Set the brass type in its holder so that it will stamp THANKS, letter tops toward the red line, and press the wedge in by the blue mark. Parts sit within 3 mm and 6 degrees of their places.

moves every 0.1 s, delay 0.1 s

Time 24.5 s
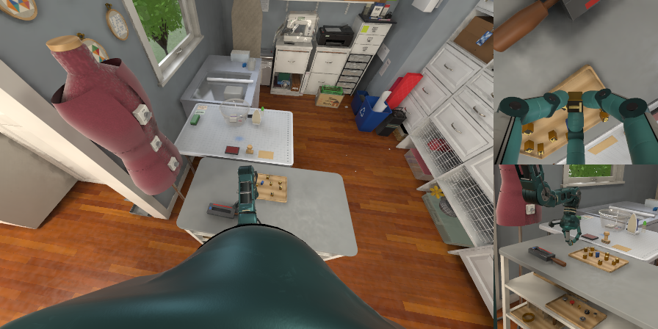C555 R496707348493594533475466591014t500482652i514508652m490506652e498640280

R487502492499515504500i491491495m504498498
R487503492498515504500t501508497i491491495
R487503492497515503500t501508497i491491495
R487503492497515503500t501508497i491491494
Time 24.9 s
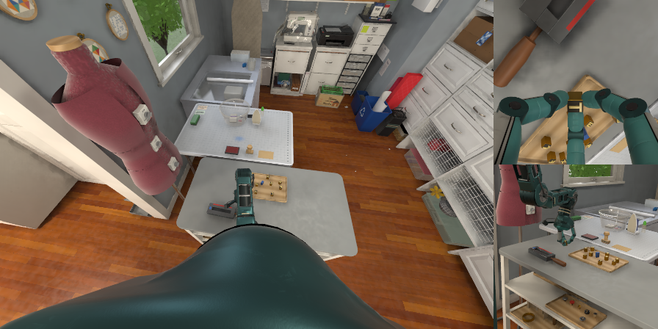C555 R490709344497595532502468595015t500482652i514508652m490506652e497641277

R487503492497515504500t501508496i491491494m504498498
R487503492496515503500t501508496i491491494m504498498
R487503492495514503500t501508496i491491494m504498498
R487503493495514503500t501508496i491491494m504498498
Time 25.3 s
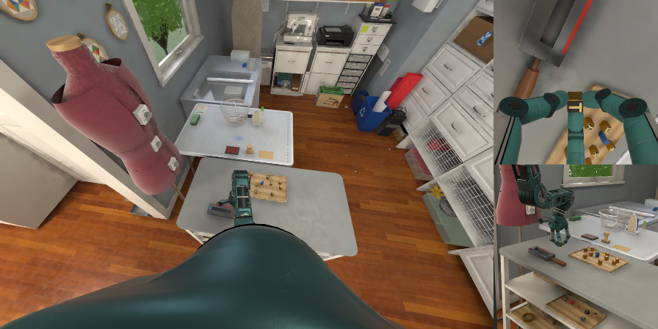C555 R484710341499596526525475594014t500482652i514508652m490506652e496641277

R486503493494514503500t501508496i491491494
R486503492493514503500t501509496i490490493m505497497
R487503492493514502500t501508497i491490494m503498498
R487503492492514502500t501509496i490490493m505498497
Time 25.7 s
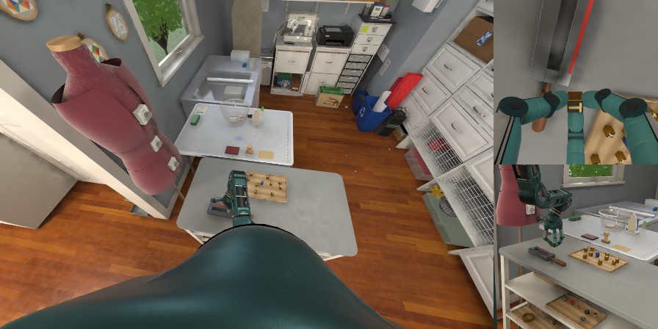C555 R479711337501598518543484589014t500482652i514508652m490506652e495641278

R486503493492513502500i491490494m503498498
R487502493492513502500t501510496i490490494m505498498
R487502493491513502500t501508496i492491494m503498498
R490503494492510502500t501508496i491491494
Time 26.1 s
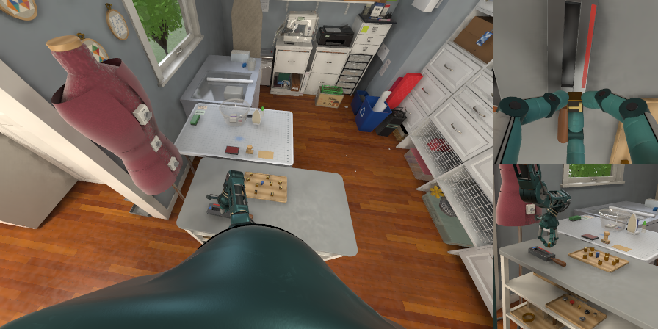C555 R473713334501600505561495579014t500482652i514508652m490506652e494640281

R495501497t501508496i491490494
Rt501508497i491490495
R500500499500500500500t501508497i491490495
Rt501508497i491490495m503498499
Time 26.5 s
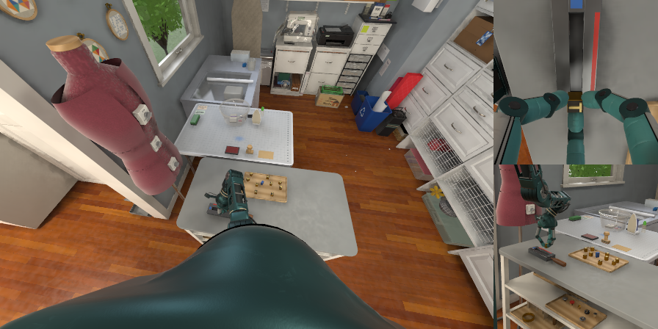C555 R471713332500600500566500575015t500482652i514508652m489506651e493639283

Rt501508496i491490494
R501501501i491490494
R501505501500500501500t501508496i491490494
R501508500501500502500t501508497i491490494
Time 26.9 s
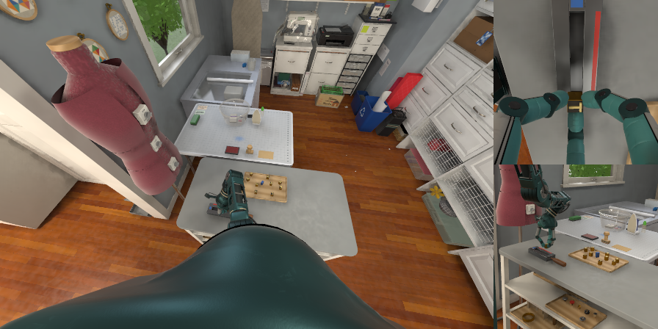C555 R471714332499600500566501575015t500482652i514508652m489506652e493638283

R502509500t501508497i491490494
R502509500501500501500t501508497i491490494
R502509500501499502500t501509496i491490494
R502509499t501509496i491490494
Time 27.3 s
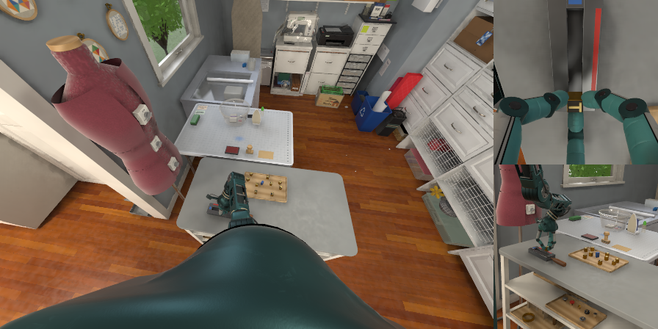C555 R472719332497600501565501576015t500482652i514508652m489506652e494638284

R502509500501500501500t501508496i491490494
R501507500501500501500t501508496i491490494
Rt501508496i491490494
R500500500t501508497i491490494
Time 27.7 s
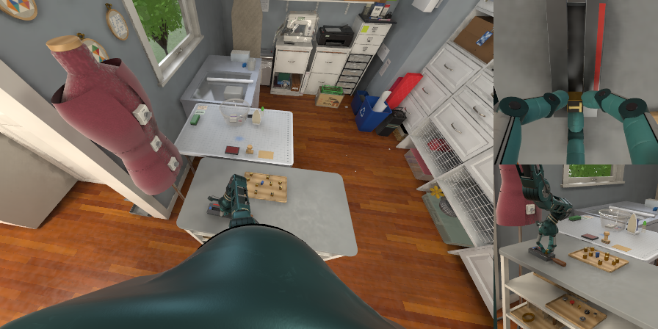C555 R472721332495600502565502576015t500482652i514508652m489506652e494638284

Rt501508497i491490494
Rt501508497i491490494
Rt501509496i491490494
R500501501t501509496i491490494
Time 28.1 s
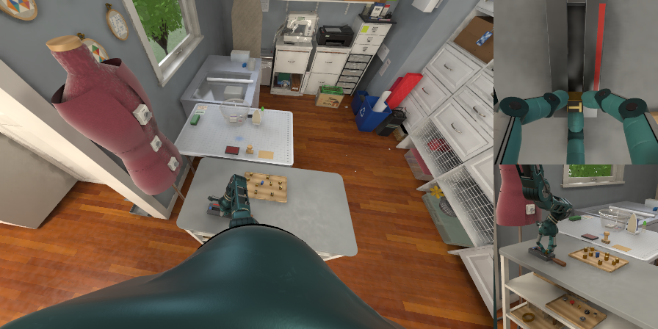C555 R472721332495600502565501576015t500482652i514508652m489506652e494638284

Rt501509496i491490494
R501501500t501508496i491490494
R501502500t501508496i491490494
R500503500t501508496i491490494
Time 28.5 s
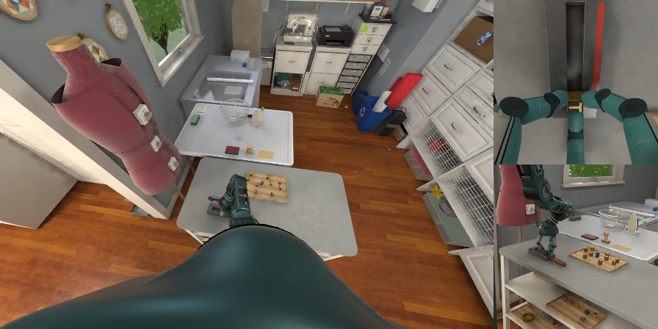C555 R472722332495600502565501576015t500482652i514508652m489506652e494638285

R500502500i491490494
R500502500t501508497i491491494
R500502500t501508497i491491494
Rt501508497i491491494
